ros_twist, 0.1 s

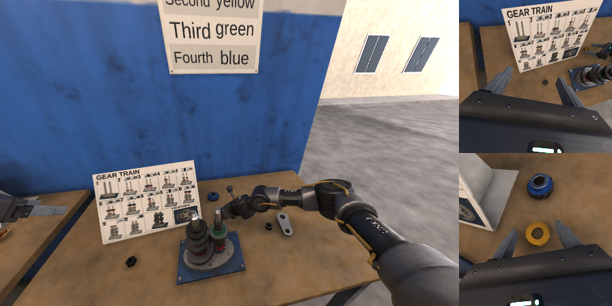R 668 -88 811, 61 35 -71, 50 -87 0, 76. L 515 409 1116, 59 -27 -77, -41 -91 0, 88. Base. Head -11 30. Camera 139 -18 1447, 85 -17 -50, -20 -98 0

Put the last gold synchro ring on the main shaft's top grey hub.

right_twist: {linear: {x: 0.001, y: 0.000, z: -0.024}, angular: {x: 0.00, y: 0.00, z: 0.00}}
right_gripper: {position: 0.076}
left_twist: {linear: {x: 0.000, y: 0.000, z: 0.000}, angular: {x: 0.00, y: 0.00, z: 0.00}}
left_gripper: {position: 0.088}
cmd_vel: {linear: {x: 0.000, y: 0.000}, angular: {z: 0.00}}
head: {pan: 0.00, tilt: 0.00}
